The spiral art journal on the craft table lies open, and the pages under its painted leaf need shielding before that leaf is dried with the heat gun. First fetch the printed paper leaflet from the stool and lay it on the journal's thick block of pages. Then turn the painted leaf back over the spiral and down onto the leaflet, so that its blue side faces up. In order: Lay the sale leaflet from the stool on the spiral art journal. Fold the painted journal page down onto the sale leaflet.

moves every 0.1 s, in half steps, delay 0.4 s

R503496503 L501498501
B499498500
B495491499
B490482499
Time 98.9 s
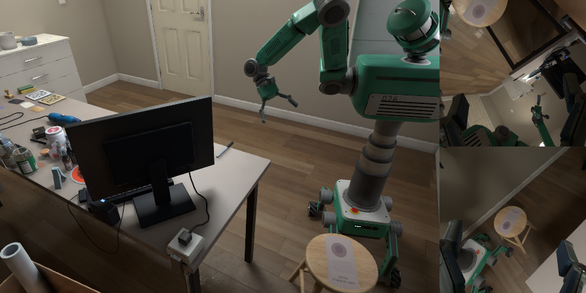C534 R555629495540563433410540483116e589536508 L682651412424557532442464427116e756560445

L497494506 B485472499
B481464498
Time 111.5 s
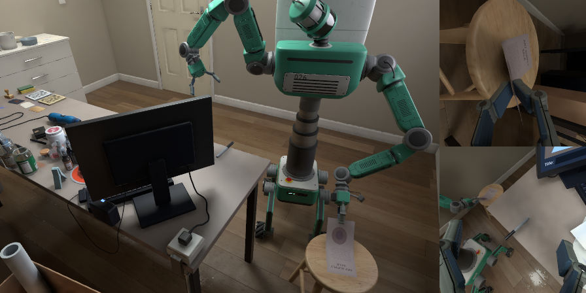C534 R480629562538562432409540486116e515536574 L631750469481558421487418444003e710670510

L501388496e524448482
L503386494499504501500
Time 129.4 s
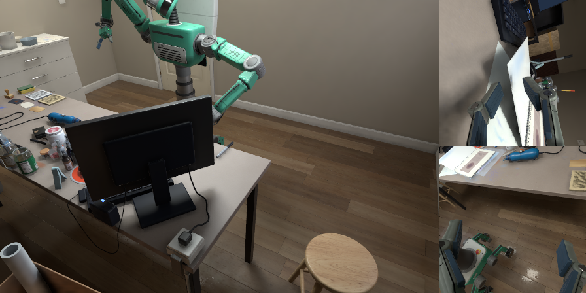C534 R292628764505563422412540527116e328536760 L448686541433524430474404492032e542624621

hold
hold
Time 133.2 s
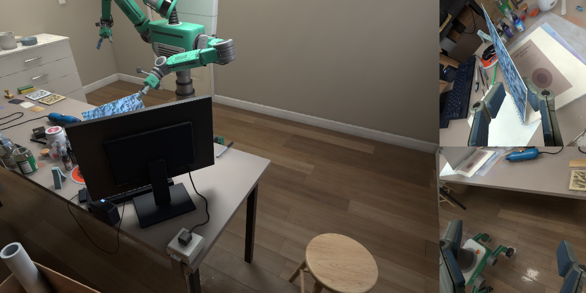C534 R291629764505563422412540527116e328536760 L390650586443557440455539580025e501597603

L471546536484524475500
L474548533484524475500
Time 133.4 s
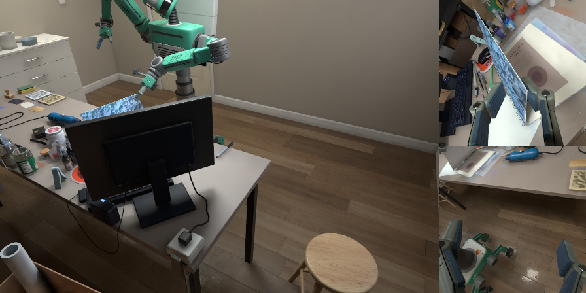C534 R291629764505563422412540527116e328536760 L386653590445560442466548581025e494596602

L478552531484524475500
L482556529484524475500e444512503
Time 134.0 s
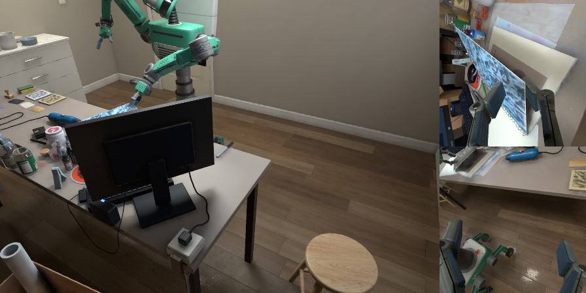C534 R291629764505563422412540527116e328536760 L375669601448566445504566575025e473594602

L496538510489516488500
L500532506490514491500
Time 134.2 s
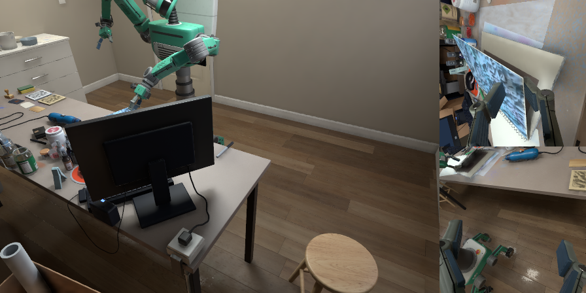C534 R291629764505563422412540527116e328536760 L373675603449567446516569570025e467596602

L500516503
L501504501499502499500
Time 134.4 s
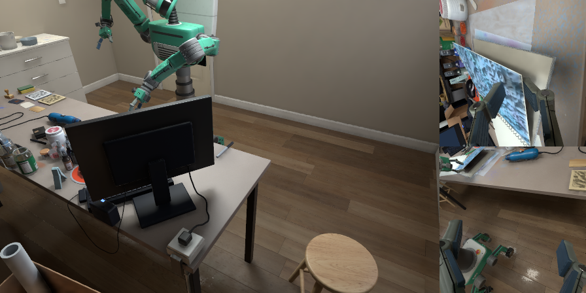C534 R291629764505563422412540527116e328536760 L372681605450567446527572564025e462597603

hold
L503496500
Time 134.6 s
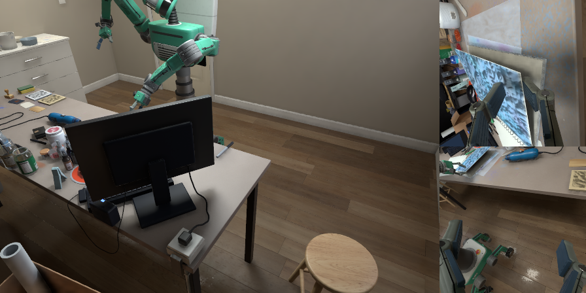C534 R291629764505563422412540527116e328536760 L371686606450568446534573559025e459599603

hold
hold
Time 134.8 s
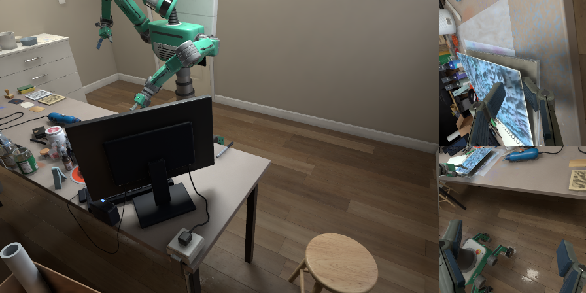C534 R291629764505563422412540527116e328536760 L371688607449567446538574556025e458600604

L503498500
L506498500
hold
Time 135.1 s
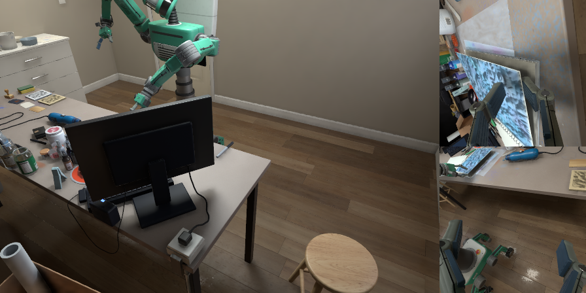C534 R291629764505563422412540527116e328536760 L371688607449567446538574556025e458600604

hold
hold
L506500503497504497500
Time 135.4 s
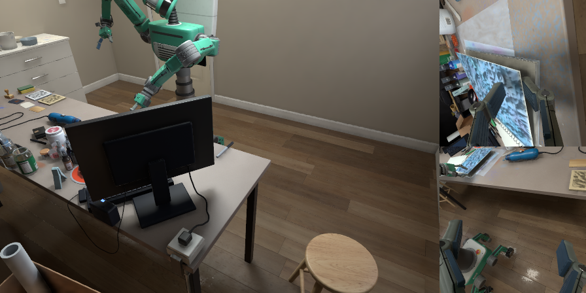C534 R291629764505563422412540527116e328536760 L371688607449567446538574556025e458600604

L509504508496506496500
L510508509494508495500
L507512507494508495500
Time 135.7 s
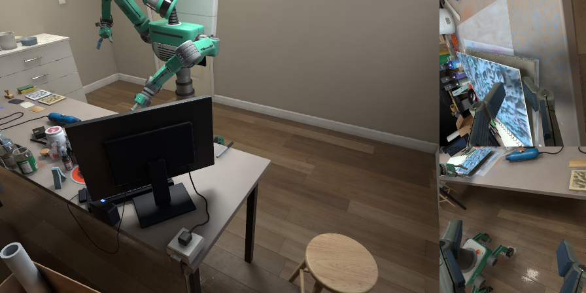C534 R291629764505563422412540527116e328536760 L371688607449567446538574556025e458600604

L506512505
L506508505
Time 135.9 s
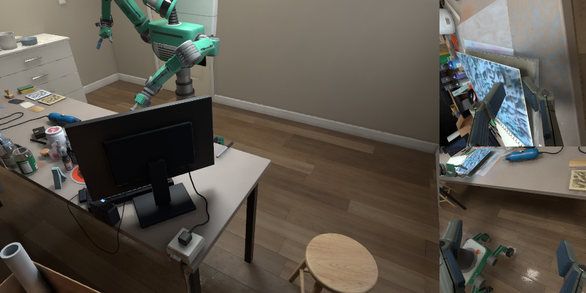C534 R291629764505563422412540527116e328536760 L372689607449567446539574555025e458600604

L509502508
L515496513e504504498
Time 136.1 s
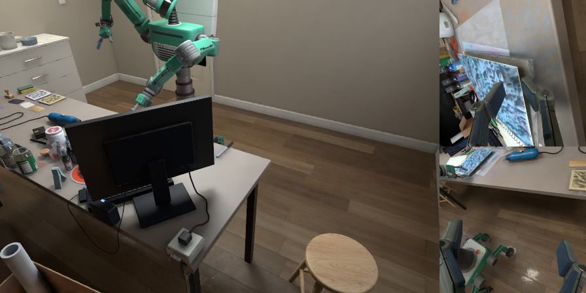C534 R291629764505563422412540527116e328536760 L373690608449567446542574552025e457600604

L523486523e511500497
L531476531499500501518
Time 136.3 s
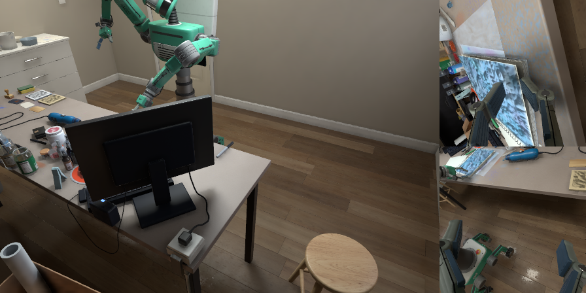C534 R291629764505563422412540527116e328536760 L373691608449567446544574550025e457600604

L538462539496500502500
L545450543493500505535e516482501
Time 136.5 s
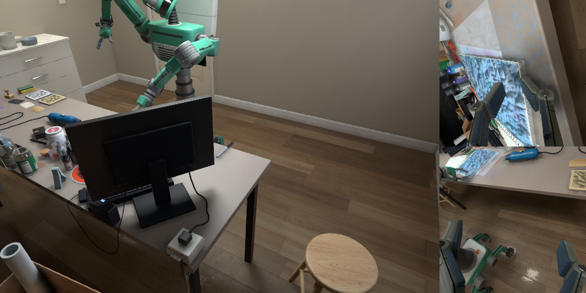C534 R291629764505563422412540527116e328536760 L374692609449567446544574550025e457601604

L545442546492500509500
L545442546491500510500
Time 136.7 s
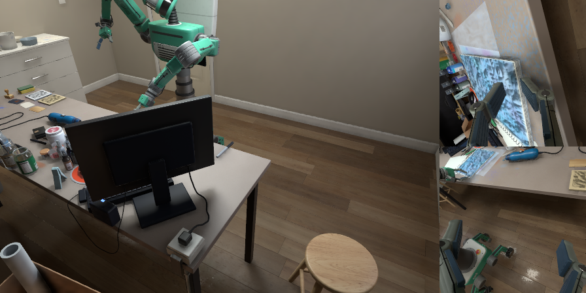C534 R291629764505563422412540527116e328536760 L376691611449567446544574550025e458601604

L537452536491500508500
L528464525493498505500
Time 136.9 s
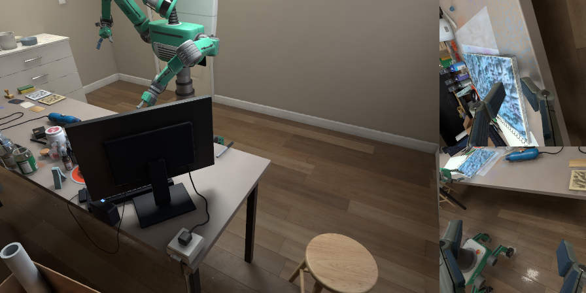C534 R291629764505563422412540527116e328536760 L379687615448566445544575549026e459598604

L515480513e504502498
L506492505499500501500e501504499
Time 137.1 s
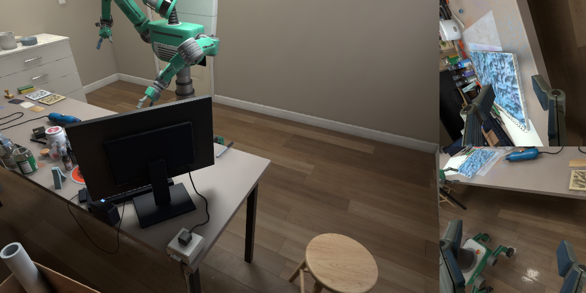C534 R291629764505562422412540527116e328536760 L384682620446563444541578547060e462596603

Le501504499
hold
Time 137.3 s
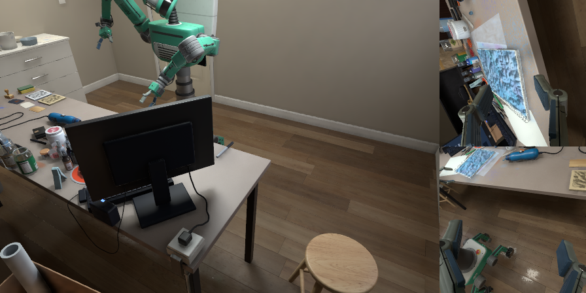C534 R291629764505562422412540527116e328536760 L388676625444559442539581544060e462594604

hold
hold
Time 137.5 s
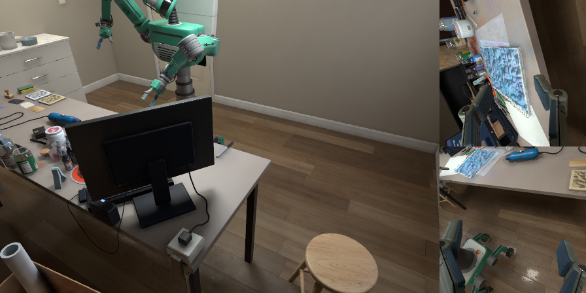C534 R291629764505562422412540527116e328536760 L390674626444558441538582543060e463594604

hold
hold
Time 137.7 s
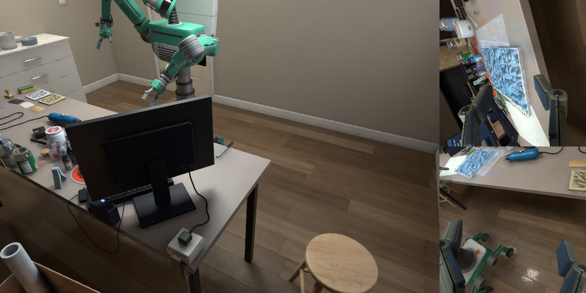C534 R291629764505563422412540527116e328536760 L390674626444557441538582543060e463594604

hold
hold
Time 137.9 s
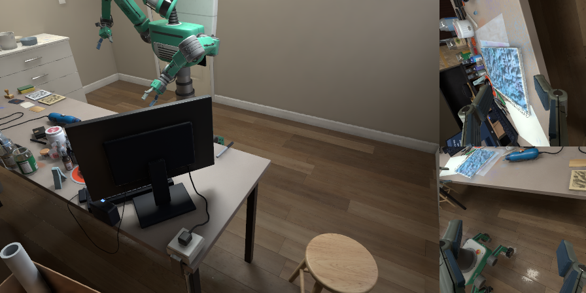C534 R291629764505563422412540527116e328536760 L390674626444558441538582543060e463594604

hold
hold
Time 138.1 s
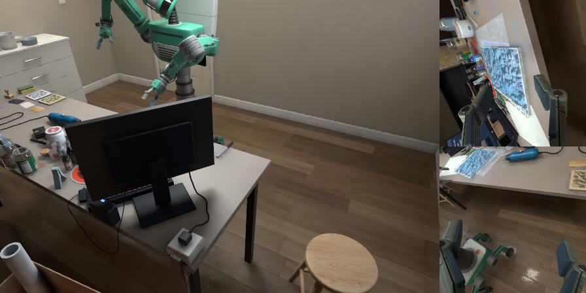C534 R291629764505563422412540527116e328536760 L390674626444558441538582543060e463594604

hold
hold
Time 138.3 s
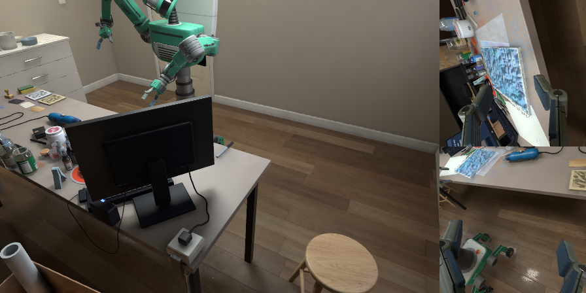C534 R291629764505563422412540527116e328536760 L390674626444558441538582543060e463594604

hold
hold
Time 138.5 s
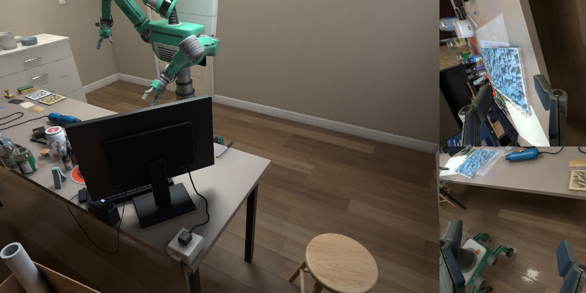C534 R291629764505563422412540527116e328536760 L390674626444557441538582543060e463594604

done
